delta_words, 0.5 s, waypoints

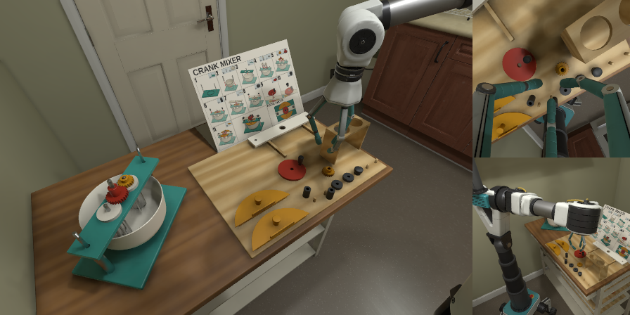R 237 475 530, -1 100 0, 86 1 -51, 33, tips 0 -23 199, 20 11 200, -19 11 200. Base. Camera 616, -3 70 72, 100 5 0

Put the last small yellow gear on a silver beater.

R right 30 down 80 away 7 cw 4 close 1t500501500i500500500m500500500 B500500500
